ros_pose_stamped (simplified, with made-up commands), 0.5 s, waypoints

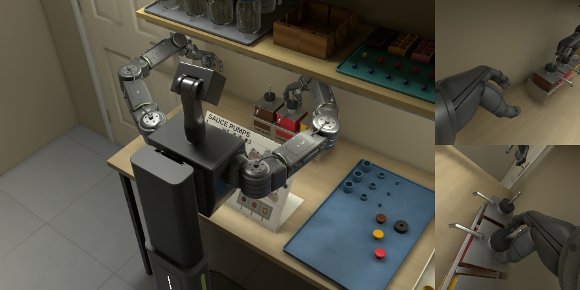R 626 -4 196, -1 -1 -100, 29 96 -1, 54, tips 12 6 104, 20 72 105, 6 72 105, -8 34 56, -18 32 50. L 581 359 243, -16 -62 -77, -97 25 0, 49, tips 13 -8 104, 20 -70 106, 5 -70 106, -8 -34 55, -18 -33 50. Base. Camera -767 -805 1391, 56 50 -66, 62 -78 -6
right_pose: {position: {x: 0.6265, y: -0.0038, z: 0.1961}, orientation: {x: -0.145, y: -0.989, z: 0.004, w: 0.004}}
right_gripper: {position: 0.0537}
right_thumb: {thumb_x: 0.0123, thumb_y: 0.0060, thumb_z: 0.1044}
right_index: {index_x: 0.0202, index_y: 0.0725, index_z: 0.1054}
right_middle: {middle_x: 0.0057, middle_y: 0.0722, middle_z: 0.1053}
right_ring: {ring_x: -0.0082, ring_y: 0.0336, ring_z: 0.0556}
right_little: {little_x: -0.0179, little_y: 0.0325, little_z: 0.0497}
left_pose: {position: {x: 0.5807, y: 0.3591, z: 0.2428}, orientation: {x: 0.573, y: -0.745, z: 0.211, w: 0.270}}
left_gripper: {position: 0.0490}
left_thumb: {thumb_x: 0.0126, thumb_y: -0.0084, thumb_z: 0.1045}
left_index: {index_x: 0.0203, index_y: -0.0697, index_z: 0.1057}
left_middle: {middle_x: 0.0053, middle_y: -0.0702, middle_z: 0.1055}
left_ring: {ring_x: -0.0082, ring_y: -0.0339, ring_z: 0.0555}
left_little: {little_x: -0.0178, little_y: -0.0326, little_z: 0.0499}
base: {forward: 0.0000, left: 0.0000, turn_left: 0.000}

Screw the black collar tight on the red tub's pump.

right_pose: {position: {x: 0.6264, y: -0.0039, z: 0.1963}, orientation: {x: -0.119, y: -0.993, z: 0.004, w: 0.000}}
right_gripper: {position: 0.0502}
right_thumb: {thumb_x: 0.0123, thumb_y: 0.0090, thumb_z: 0.1044}
right_index: {index_x: 0.0202, index_y: 0.0695, index_z: 0.1054}
right_middle: {middle_x: 0.0057, middle_y: 0.0692, middle_z: 0.1053}
right_ring: {ring_x: -0.0082, ring_y: 0.0336, ring_z: 0.0551}
right_little: {little_x: -0.0178, little_y: 0.0325, little_z: 0.0497}
left_pose: {position: {x: 0.5802, y: 0.3588, z: 0.2431}, orientation: {x: 0.573, y: -0.745, z: 0.210, w: 0.270}}
left_gripper: {position: 0.0488}
left_thumb: {thumb_x: 0.0129, thumb_y: -0.0077, thumb_z: 0.1045}
left_index: {index_x: 0.0203, index_y: -0.0695, index_z: 0.1057}
left_middle: {middle_x: 0.0052, middle_y: -0.0703, middle_z: 0.1055}
left_little: {little_x: -0.0175, little_y: -0.0325, little_z: 0.0498}
base: {forward: -0.0001, left: 0.0000, turn_left: 0.000}
